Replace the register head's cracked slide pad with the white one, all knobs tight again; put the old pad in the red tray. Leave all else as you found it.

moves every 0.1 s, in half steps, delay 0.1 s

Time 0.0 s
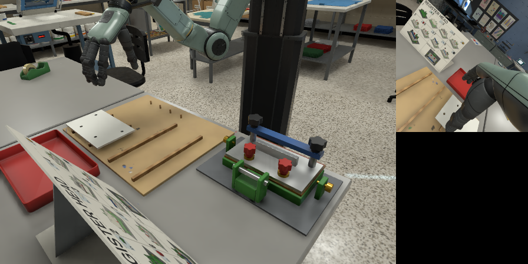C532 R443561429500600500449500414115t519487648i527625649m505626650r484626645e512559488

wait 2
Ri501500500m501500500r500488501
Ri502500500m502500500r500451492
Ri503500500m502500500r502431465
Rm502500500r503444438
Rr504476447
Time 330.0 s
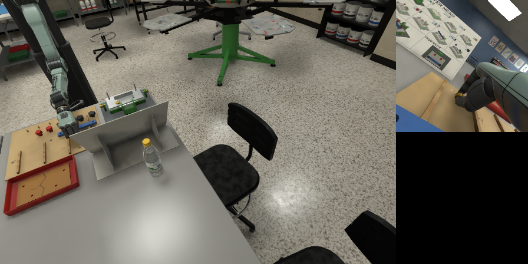C545 R325705447522588459542453422000t519542649i522566651m508554575r487552568e260660570

R500494503t500499500i500501500
R499494504t500495500i499505500m500500501r500500501
R499494504t501491500i499511499m500499506r500498505
R499494502t501489499i499512499m500498508r500499506
R499494502t500490500i498512500m500499504r500499506
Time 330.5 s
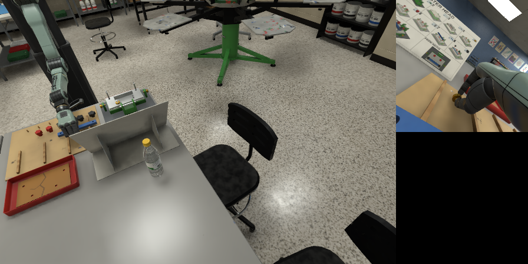C545 R325704448522588459542453422009t520535649i521573650m508553580r487551571e260661571

R498494503t500490500i499510500m500498505r500499506
R499494504t500490500i499510500m500498505r500498505
R499492504t500490500i499510500
R498490503502498501500t500490500i500511500m499501502r500499502
R500490500512498507500t500491500i500509500m499502502
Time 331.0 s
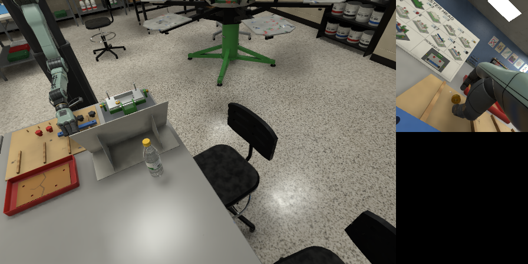C545 R325702449522588459542453422030t519520649i520589650m508551587r487549579e260661572

R502486494523496513500t500495500m500502502
R503484492526496515500t500499500
R502486494528496517500t500502500
R501486496528496517500
R499484494528496517500
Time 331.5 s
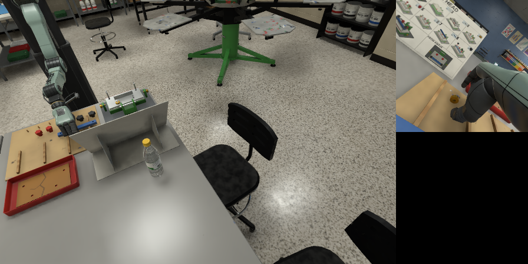C545 R324699448513596477549474417043t519513649i520597650m508553589r487548580e263657563

R502486494528494517500
R502486494526494515500
R501490496517498508500
R501496498506500502500
hold
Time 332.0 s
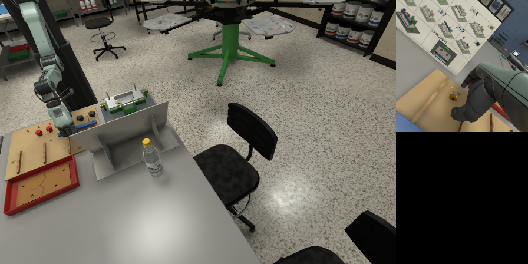C545 R324696448500600500554499416042t519515649i520598650m508553589r487548580e269647550

hold
hold
R500500500
Rt500499500i500502500
Rt500493501i500508501
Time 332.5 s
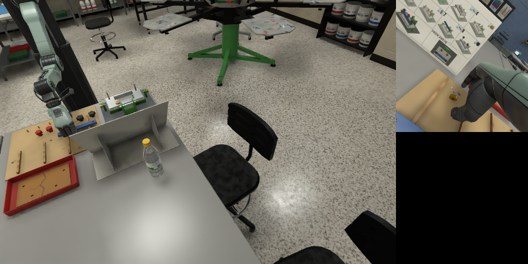C545 R324696448500600500554500416042t519515649i520598650m508553589r487548580e269647549

Rt500484501i500518500
Rt500478499i500522498
Rt500481498i500517497
hold
hold
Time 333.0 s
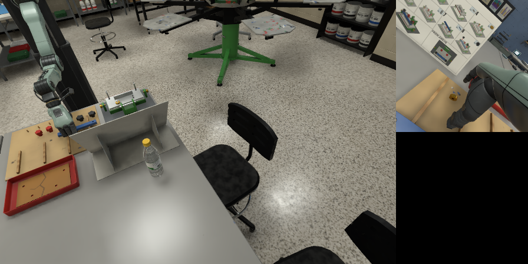C545 R324696448500600500554500416077t519491648i519622649m508553589r487548580e269647549

hold
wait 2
R502502504500502500500t500501501i500492502
R504504508500504500500t500505501i500489502
R501506508t500508501i500487501
R498506506t500510501i500489500
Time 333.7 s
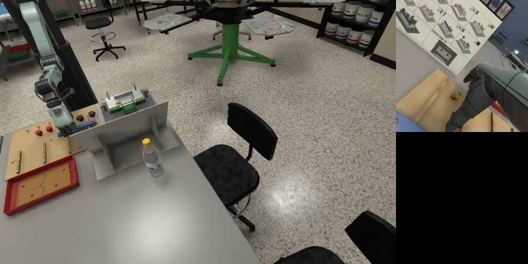C545 R325696449500600500553500415077t519488648i519617650m508553589r487548580e269648550

R498506503t500509501i500490500
R499508502t500507499i500490496
R499512502t500506499i500490490
R499512502t500508499
R499514502t500508499i501496492
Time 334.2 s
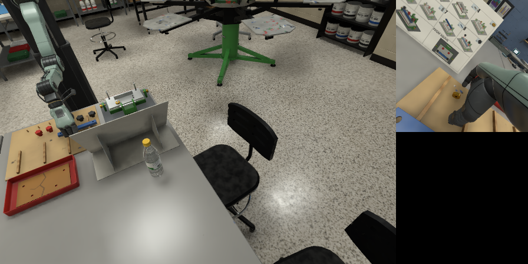C545 R324699450500600500552500415053t519503649i520597645m508553589r487548580e269649551

R500518503t500509494i501497494
R500518503t501510487
R499516502t500504492
R498514503t500503493
R496510505t499501500i500498499
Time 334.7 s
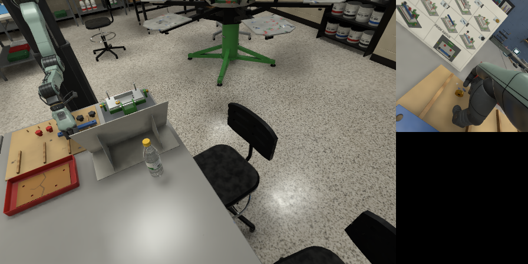C545 R324703450500600500552500415036t520518638i521592635m508553589r487548580e268649552

R495504509t500504500i501496499m500500498r500500498
R494502511t500501498i500501500m500499500r499500500
R494500511t501500496m500500501r500500501
R493500509r500500501
R493500512
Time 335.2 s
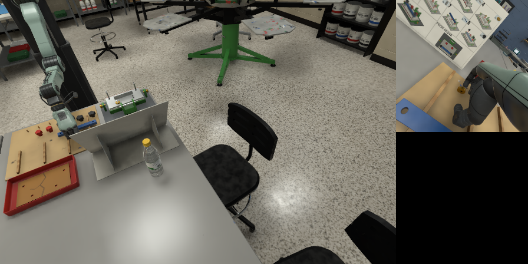C545 R322704453500600500552500415034t520520635i521592635m508552589r486548580e267651555

R494500511
R497498508
R498494503
R500492500
R502488497
